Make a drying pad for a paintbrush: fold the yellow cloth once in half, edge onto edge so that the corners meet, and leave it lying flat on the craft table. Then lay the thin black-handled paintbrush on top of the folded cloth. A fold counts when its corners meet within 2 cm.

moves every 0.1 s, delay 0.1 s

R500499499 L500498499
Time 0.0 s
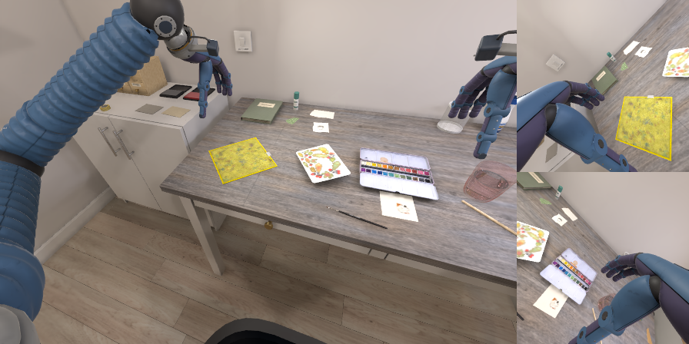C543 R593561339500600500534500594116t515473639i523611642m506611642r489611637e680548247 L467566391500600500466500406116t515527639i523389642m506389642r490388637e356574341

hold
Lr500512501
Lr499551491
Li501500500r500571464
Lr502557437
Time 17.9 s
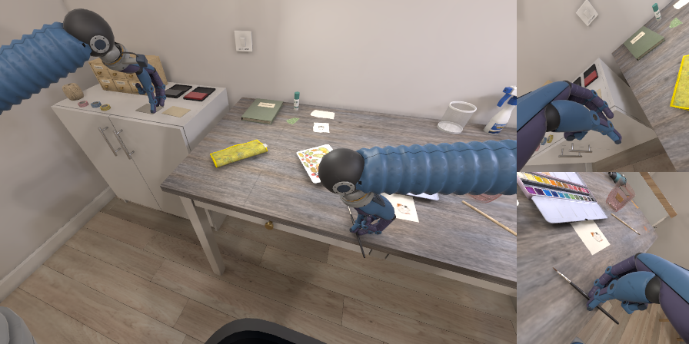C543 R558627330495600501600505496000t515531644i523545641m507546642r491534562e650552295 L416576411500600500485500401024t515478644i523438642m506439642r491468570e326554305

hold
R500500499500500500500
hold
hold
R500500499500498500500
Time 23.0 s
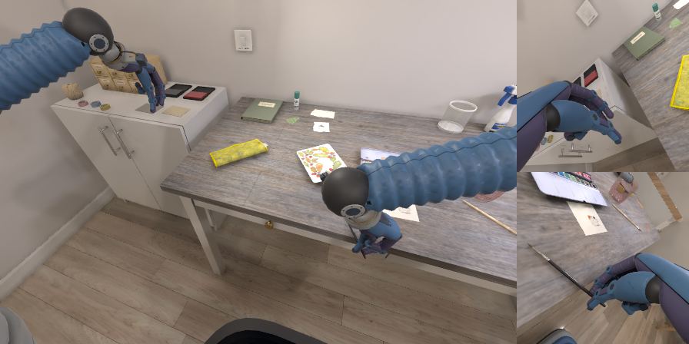C543 R556629318493600495600507506002t515532644i524548642m507549642r491534560e646529296 L416575411500600500485500401024t515478644i523438642m506439642r491468570e326554305

Ri499495498r500502499
hold
hold
R501490501
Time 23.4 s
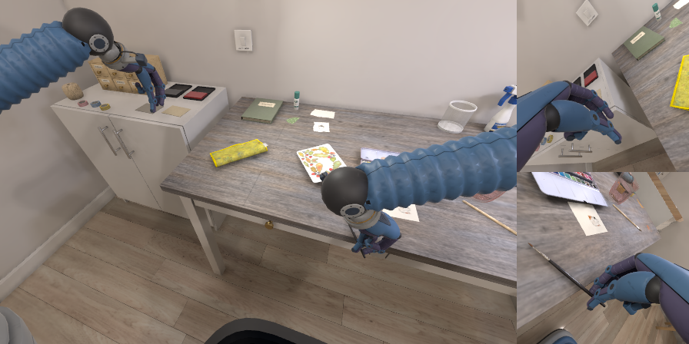C543 R555629318493600495600507506002t515532644i524548642m507550642r491536558e646529296 L416575411500600500485500401024t515478644i523438642m506439642r491468570e326554305

R502482506
R503479518500498500500
R501480528500495500500e494485501
R494482535501491500500
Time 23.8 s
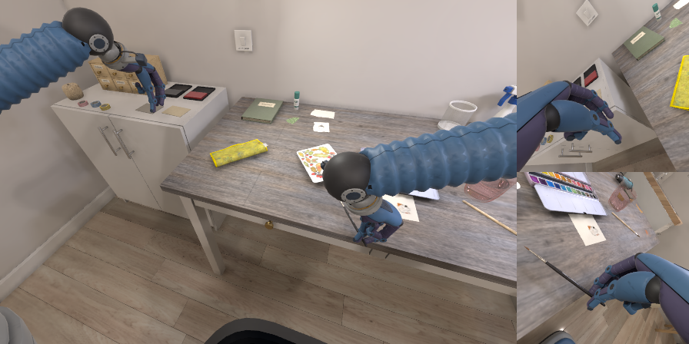C543 R556623324493600495599507509002t515532644i524549643m507549642r491536558e646526295 L416575411500600500485500401024t515478644i523438642m506439642r491468570e326554305

R487483537501486500500
R481487536500483500500
R478488535500481500500
R476490533501481500500e478494516
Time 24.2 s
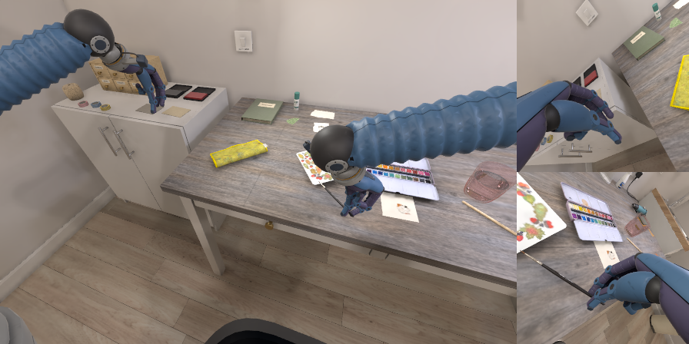C543 R550617339495600493595507529002t515532644i524548643m507549642r491536558e641521298 L416576411500600500485500401024t515478644i523438642m506439642r491468570e326554305

R476491532501481500500e479494515
R476494532501480501500e480497514
R476496532501480501500
R476498531501481501500
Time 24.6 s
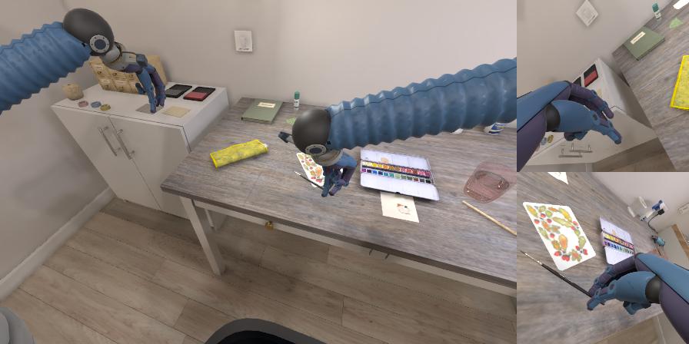C543 R540614354497600492583507555002t515532644i524548643m507549642r491536558e632518304 L416575411500600500485500401024t515478644i523438642m506439642r491468570e326554305

R476499530501481501500
R475499530501481500500e481505514
R475498530501480500500e481503513
R475498530501480501500e482504512
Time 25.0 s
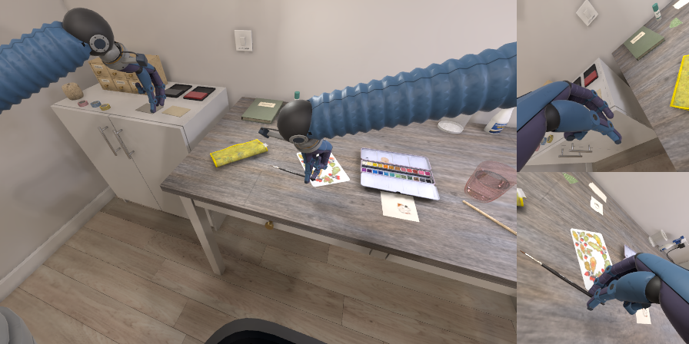C543 R529614367500600491565507576002t515532644i524548643m507549642r491536558e625519309 L416575411500600500485500401024t515478644i523438642m506439642r491468570e326554305

R475497531502481501500e482505512
R475499530501481501500e483508512
R475498530501480501500e483510512
R476500530501480501500e484513512
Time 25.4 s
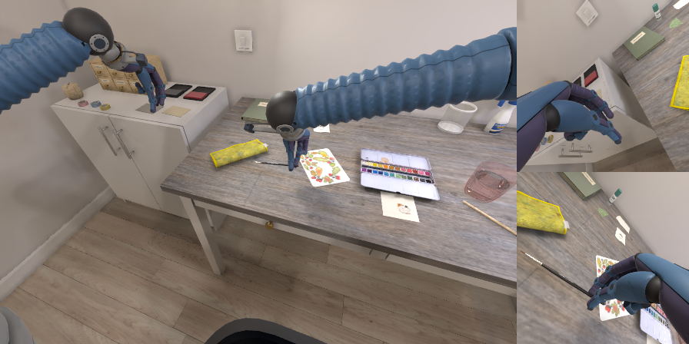C543 R519614380502600491540507591002t515532644i524548643m507549642r491536558e617520313 L416575411500600500485500401024t515478644i523438642m506439642r491468570e327554305

R475499530501481501500e482511512
R475499530501481501500e481511512
R475499530501481501500
R476499530501481501500
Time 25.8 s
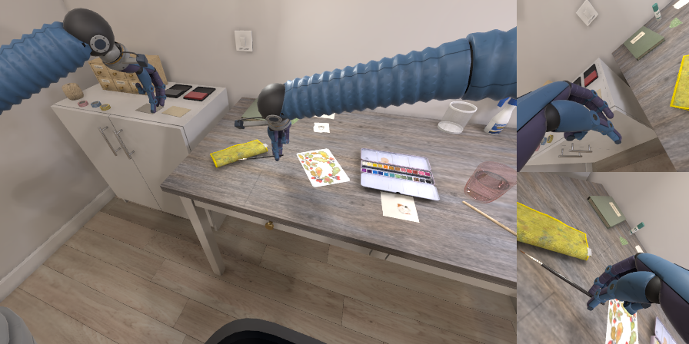C543 R508614394504600492513507599002t515532644i524548643m507549642r491536558e611524318 L416575411500600500485500401024t515478644i523438642m506439642r491468570e327554305

R475499530501480501500
R475499531501480501500e477515512
R475501532500481501500t502509499i498494497m499496498
R475502534501482501500
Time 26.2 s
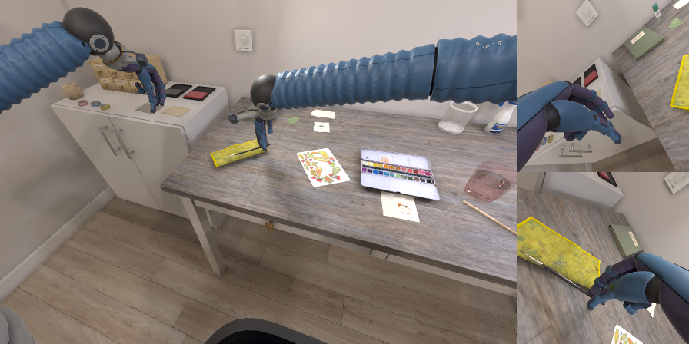C543 R497614407506600493484508598002t515532644i524548643m507549642r491536558e602529322 L416575410500600500485500401024t515478644i523438642m506439642r491468570e327554305

R476505534501483501500
R480505528501486501500e474532512
R486504520501490501500e481534509
R493502510501495501500e489525505
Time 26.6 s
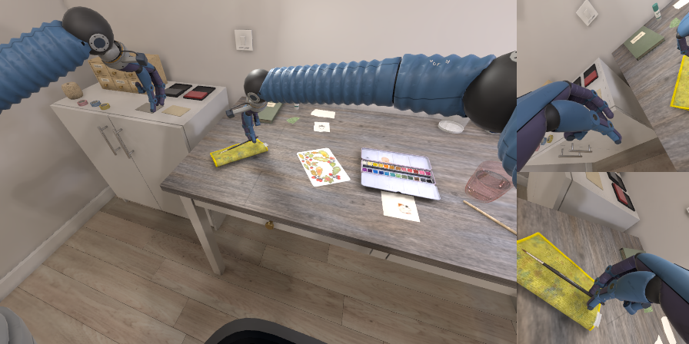C543 R488616421507600495462508592002t515532644i524549642m506549642r491536558e592538327 L417575410500600500485500401024t515478644i523438642m506439642r491468570e327554304

R498500502
hold
hold
hold
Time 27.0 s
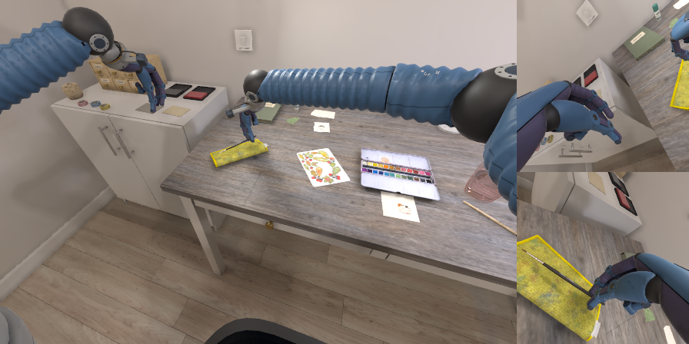C543 R487617423506600495460507591002t515532644i524549642m506549642r491536558e591543328 L417575410500600500485500401024t515478644i523438642m506439642r491468570e327554304

R501504499e495511502
R501509499e496520502
R501511499e495524503
R500511498e494523503
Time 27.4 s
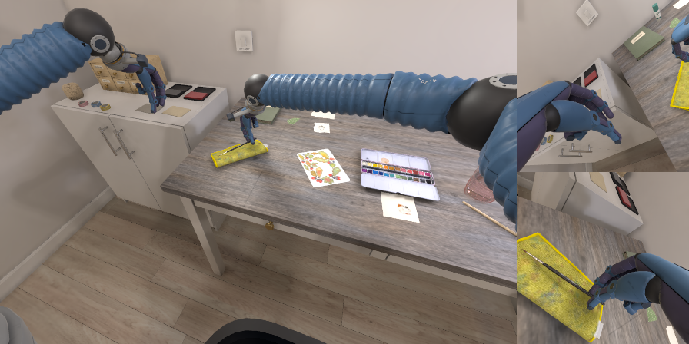C543 R487620423506600495460507591002t515532644i524549642m506549642r491536558e591547328 L417576411500600500485500401024t515478644i523438642m506439642r491468570e327554305

R500511498e495522502
R500508499t501507500i499495498m500497499e494520502
R501505499t500502500i500498499m500499499e495514501
Rt500499500i500501500m500500499
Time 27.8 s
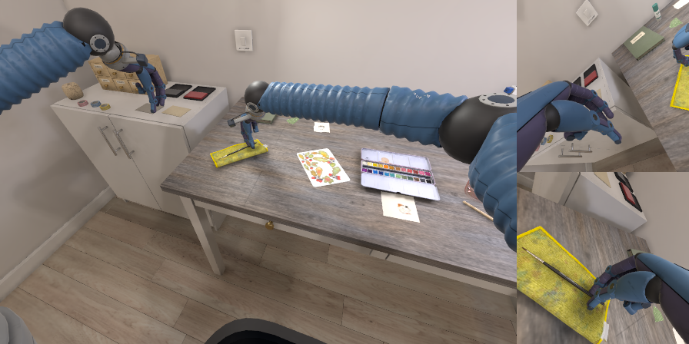C543 R487625423506600495460507591002t515532644i524549642m506550642r491536558e591555328 L417575410500600500485500401024t515478644i523438642m506439642r491468570e327554305

Rm500501500
Rt500499500i499501500
Rt500499500i500501500m500501500
Rt500497500i500503499m500503499
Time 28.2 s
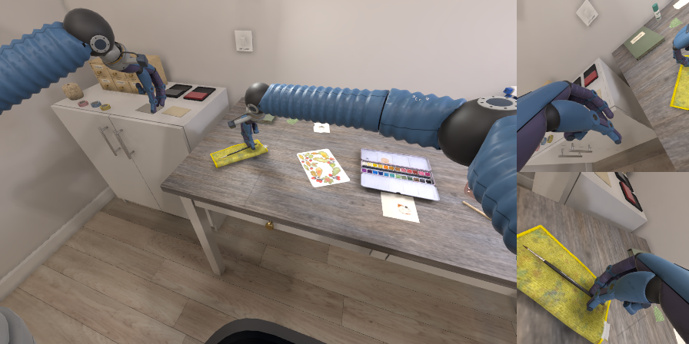C543 R487626423506600495460507591005t515530644i524551643m506551642r491536558e591556328 L417576411500600500485500401024t515478644i523438642m506439642r491468570e327554305

Rt500492501i500509500m500506500r500498504
Ri500508500r500496507
Rt500497500i500504500r500496508
Rm500501500r500499507
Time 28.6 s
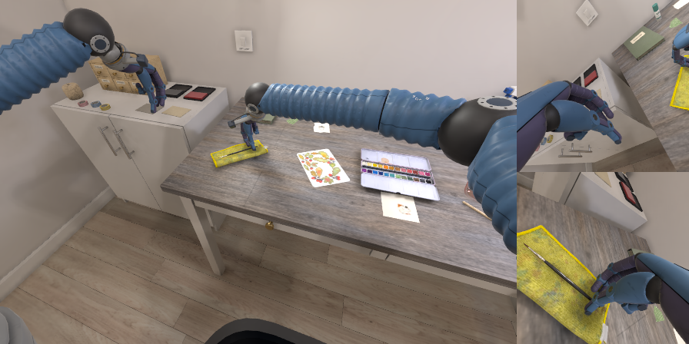C543 R487626423506600495460507591019t515524645i524558642m506557642r491533563e591556328 L417576411500600500485500401024t515478644i523438642m506439642r491468570e327554305

Rt500502500i500498500m500498499r500500505
Rt500507500i499496499m500495498r500500501
Rt501510500i499495498m500494498r500500496
Rt501506500i499496499
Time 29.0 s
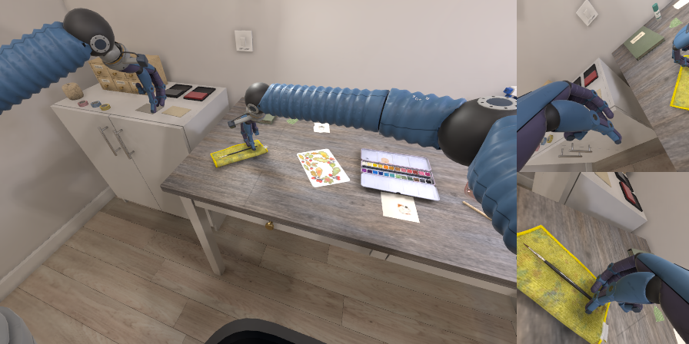C543 R487626423506600495460507591011t515528645i523555641m506554641r491532568e591556328 L417576411500600500485500401024t515478644i523438642m506439642r491468570e327554305

Rt500494500i501503502m500505502r500500503
Rt500491500i501505502
R500493499t499492499m500505501e495507501
R500484499t500497500i500501500m500501500e496512501
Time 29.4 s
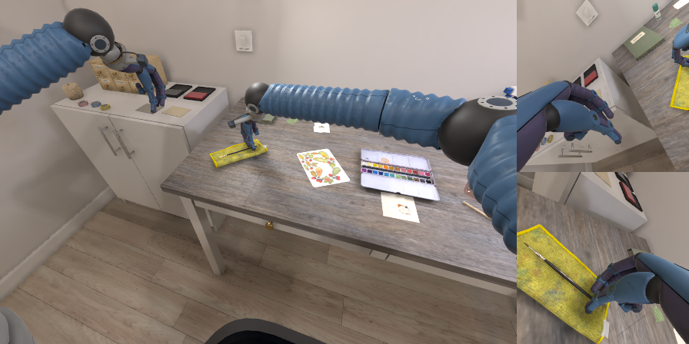C543 R487625423506600495460507591017t515525645i524557642m506557642r491532570e591556328 L417576411500600500485500401024t515478644i523438642m506439642r491468570e327554305

R501476497t500497500i500503500m500504500e499508500
R503471494t500494500i500507500m500507500e499497501
R505464491t500492500i500509500m500509500e504486499
R506458486t500490500i500510500m500510500e507481498
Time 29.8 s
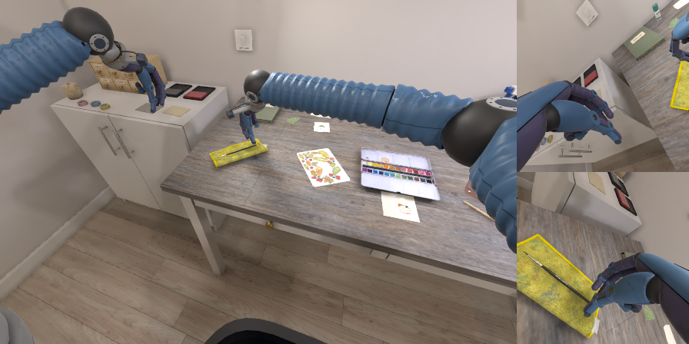C543 R487615421506600496460507591028t515520644i524563642m506563642r491532570e593556328 L417575410500600500485500401024t515478644i523438642m506439642r491468570e327554304

R507456484t500491500i500509500m500509500e507480498
R507456484e507479497
R507464486
R504474490
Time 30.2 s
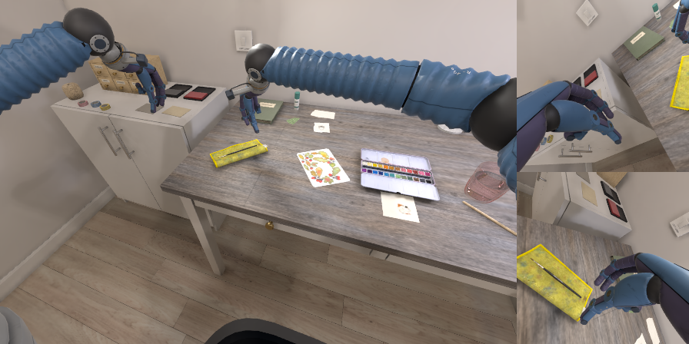C543 R490598416506600496460506591049t515510644i524573642m506573642r491532570e599547326 L417575411500600500485500401024t515478644i523438642m506439642r491468570e327554305

R502485494
hold
R501497498
hold
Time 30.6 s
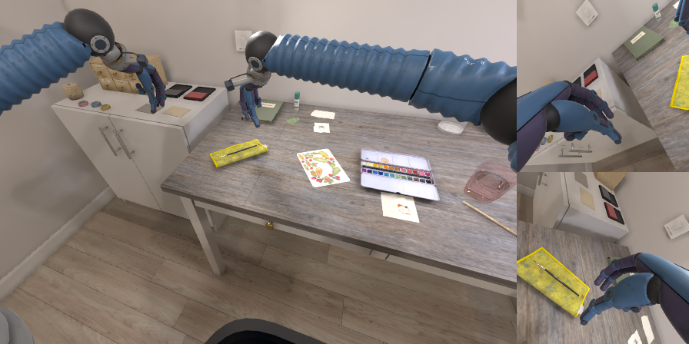C543 R491593414506600496460507591049t515509644i524574642m506574642r491532570e601543325 L417576411500600500485500401024t515478644i523438642m506439642r491468570e327554305

hold
hold
hold
hold
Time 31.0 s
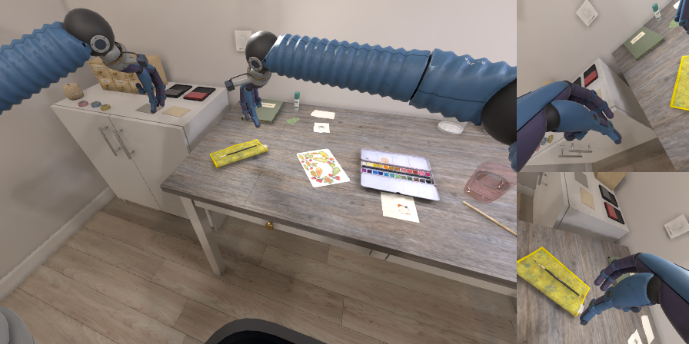C543 R491593414506600495460507591049t515509644i524574642m506574642r491532570e601543325 L417576411500600500485500401024t515478644i523438642m506439642r491468570e327554305

hold
hold
hold
hold
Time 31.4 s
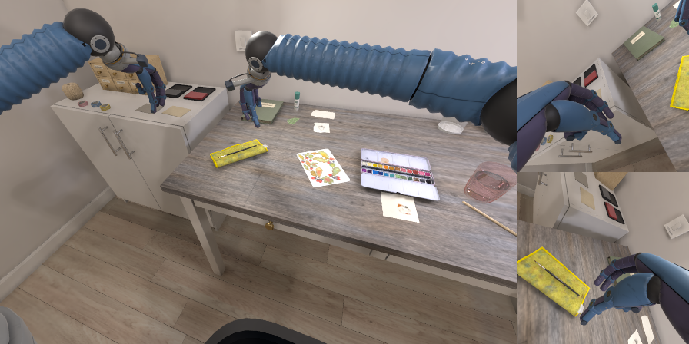C543 R491593414506600495460507591049t515509644i524574642m506574642r491532570e601543325 L417576411500600500485500401024t515478644i523438642m506439642r491468570e327554305

done
